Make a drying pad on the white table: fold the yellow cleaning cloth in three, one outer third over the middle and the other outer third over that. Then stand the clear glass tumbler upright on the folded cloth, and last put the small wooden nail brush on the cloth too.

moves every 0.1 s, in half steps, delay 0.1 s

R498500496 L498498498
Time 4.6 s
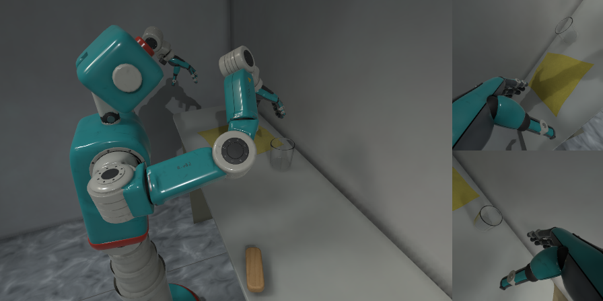C534 R524571396500600500594500533063t510492581i514569582m503570583r492570580l481569568e502568348 L464569460500600500405500467063t510508581i514431582m503430583r492430580l481431568e411572457

R498506498e501512506 L498504498
R498520498e501528510 L498520498e504520500
R498536498e503542506 L500536498e506538501
R500546498e508548503 L500546498e508550503
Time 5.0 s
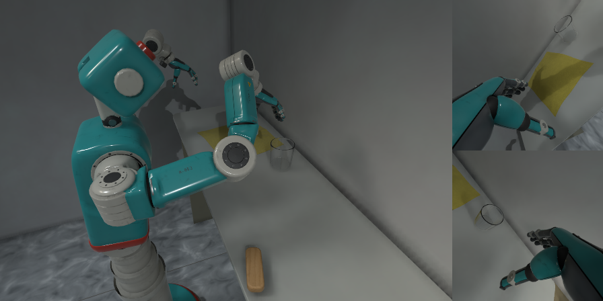C534 R524575396500600500594500533063t510492581i514569582m503570583r492570580l481569568e502573349 L464573461500600500406500467063t510508581i514431582m503430583r492430580l481431568e411577457

R498548496e508546497 L498548496e512554503
R496542496e508540497 L496542496e512550503
R496528496e504528500 L496528496e508534501
Re504508500
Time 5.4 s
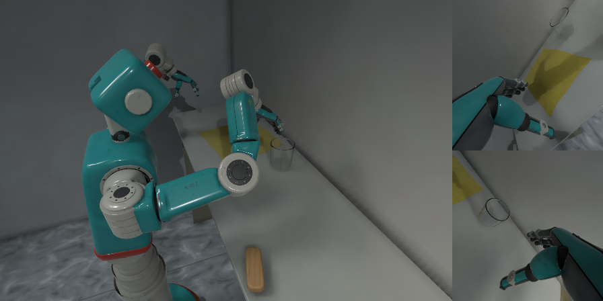C534 R524584396500600500594500533063t510492581i514569582m503570583r492570580l481569568e504580348 L464582460500600500406500467063t510508581i514431582m503430583r492430580l481431568e413585458

hold
L496500496
hold
R498500498 L498500498
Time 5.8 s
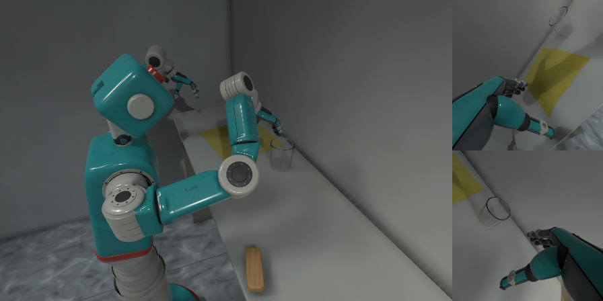C534 R524584396500600500594500533063t510492581i514569582m503570583r492570580l481569568e504581348 L464582460500600500406500467063t510508581i514431582m503430583r492430580l481431568e413587458

hold
L498500498
L504506500500496500500
Re502500502 L513518508498488500500e510510503
L525528511496482500500e515514506
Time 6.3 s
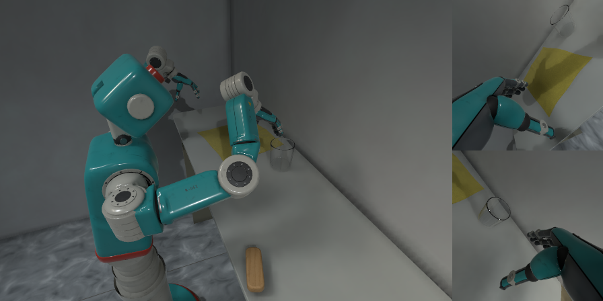C534 R524584396500600500594500533063t510492581i514569582m503570583r492570580l481569568e504581348 L465583461500600499406500465063t510508581i514431582m503430583r492430580l481431568e414587458

L535536514494480501500e519516506
L541542513496478502500e519516506
L543544509500478500500e524516505
L544542505502480500500e530516503
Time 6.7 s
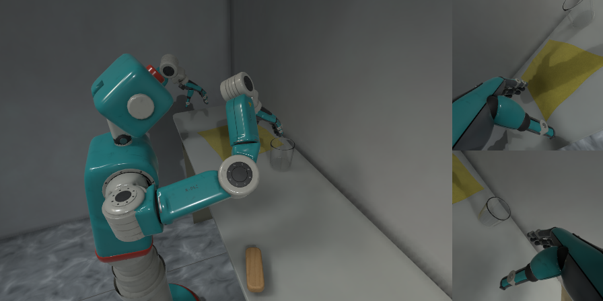C534 R524584396500600500594500533063t510492581i514569582m503570583r492570580l481569568e504582348 L473591464500600496413498451063t510508581i514431582m503430583r492430580l481431568e417591459

L542538501504484500500e530514503
L537530496506490499500e528510501
L527520495506494499500e524510501
L515512496e512504501
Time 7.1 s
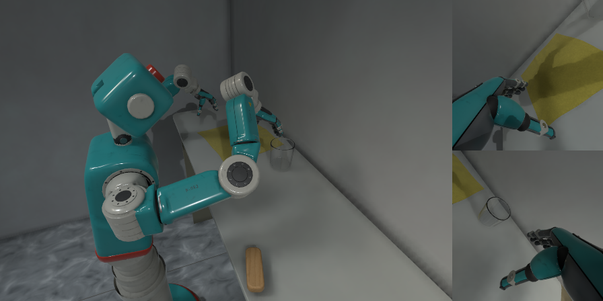C534 R524584396500600500594500533063t510492581i514569582m503570583r492570580l481569568e504581348 L483599465500600499418499442063t510508581i514431582m503430583r492430580l481431568e423593459

Le506504501
hold
hold
hold
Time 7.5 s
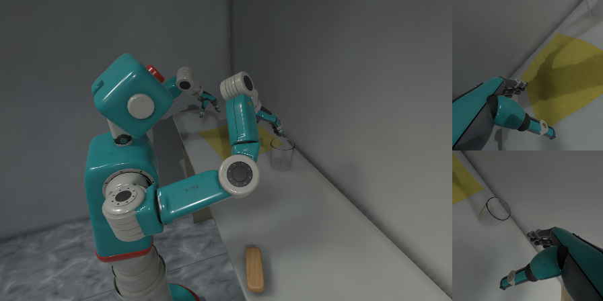C534 R524584396500600500594500533063t510492581i514569582m503570583r492570580l481569568e504581348 L483600465500600500419500442063t510508581i514431582m503430583r492430580l481431568e424593459

L498498498500498500500
hold
R505506509506500501500
R519516526514502502500e502500502
R533528544522504502500e500498502
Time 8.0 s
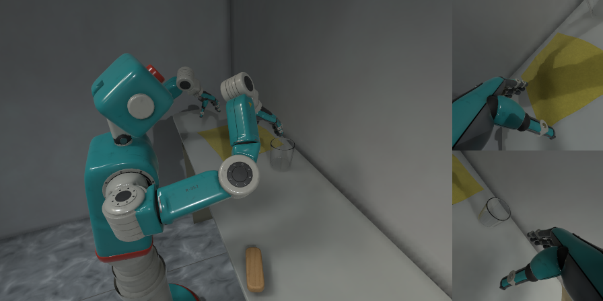C534 R524585397500600501594500533063t510492581i514569582m503570583r492570580l481569568e504582348 L483600465500600500419500441063t510508581i514431582m503430583r492430580l481431568e424593459

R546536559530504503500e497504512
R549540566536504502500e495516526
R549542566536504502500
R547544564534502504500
